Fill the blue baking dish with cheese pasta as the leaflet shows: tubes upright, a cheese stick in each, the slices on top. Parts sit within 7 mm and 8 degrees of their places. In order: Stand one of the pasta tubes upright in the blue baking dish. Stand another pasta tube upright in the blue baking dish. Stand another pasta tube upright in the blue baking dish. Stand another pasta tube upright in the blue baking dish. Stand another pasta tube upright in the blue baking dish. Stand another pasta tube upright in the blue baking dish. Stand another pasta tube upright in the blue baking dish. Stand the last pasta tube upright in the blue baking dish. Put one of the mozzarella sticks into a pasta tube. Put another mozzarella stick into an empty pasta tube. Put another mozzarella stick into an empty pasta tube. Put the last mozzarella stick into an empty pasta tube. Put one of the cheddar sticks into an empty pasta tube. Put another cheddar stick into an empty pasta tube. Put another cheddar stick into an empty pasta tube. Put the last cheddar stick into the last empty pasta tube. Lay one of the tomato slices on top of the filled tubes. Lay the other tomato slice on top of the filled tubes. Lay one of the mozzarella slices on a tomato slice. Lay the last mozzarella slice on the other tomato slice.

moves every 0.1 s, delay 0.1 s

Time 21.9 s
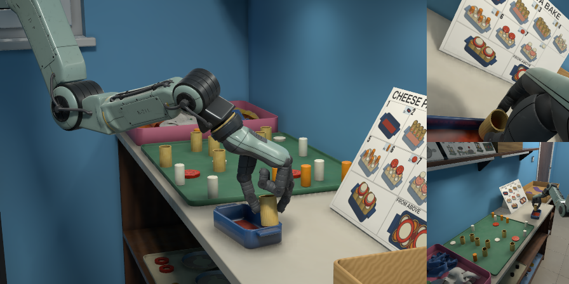C513 R523604562503600500600497493014t520534648i520580649m508554576r487552568e425562613

R500506500
R500504500
Rt501509498r499500499
hold
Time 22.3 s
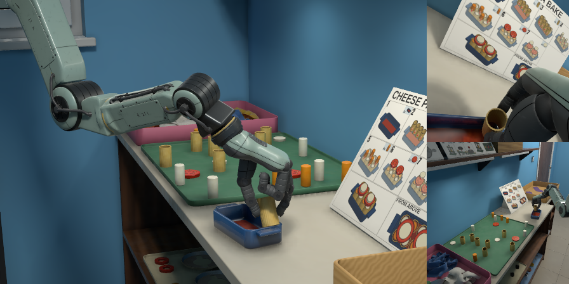C513 R523605563503600500600497493013t520534648i521578649m508554576r487552568e425563613

hold
R500497500
R499491501
R499487502501502500500
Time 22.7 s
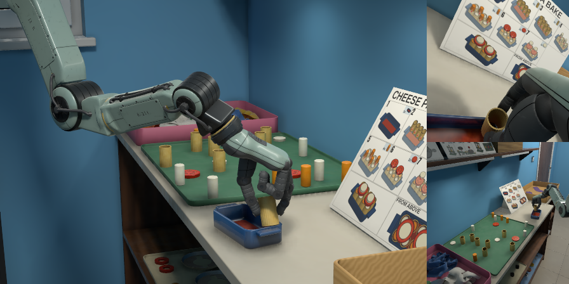C513 R523605563503600500600497493012t521535648i520579649m508554576r486552567e425563613

R499486503502504500500t500508498i501492498
R498492503503507500500
R497497503505511500500
R497500502506513500500
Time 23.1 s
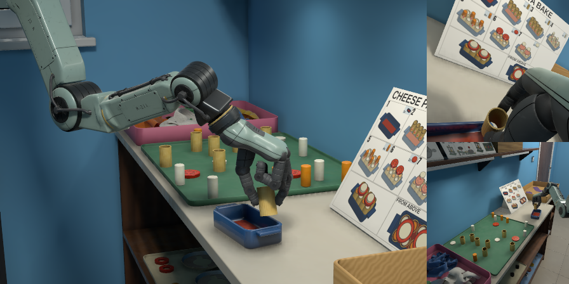C513 R522600564503600504599497484012t520535648i520579649m508554576r486552567e424563614

R497501502506513500500
R497500503506513500500
R498500503506513500500
R498500503506512500500
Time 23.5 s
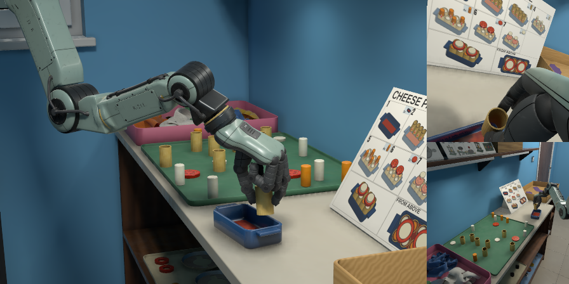C513 R521600565505599512593500464012t520535648i520579649m508554576r486552567e422564616

R497501502506512500500
R497501501506513500500
R497501501506513500500
R497500502506513500500
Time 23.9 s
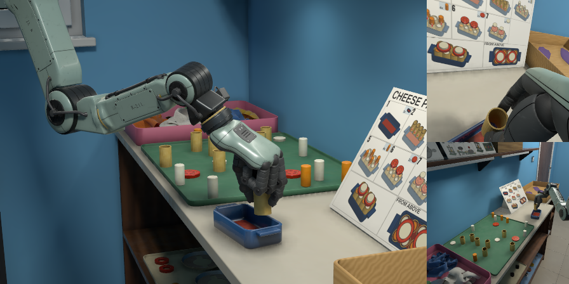C513 R520601566508597521584504446012t520535648i520579649m508554576r486552567e421565618

R497500503506513501500
R497501503506512500500
R497501502505512500500
R497500502505512500500
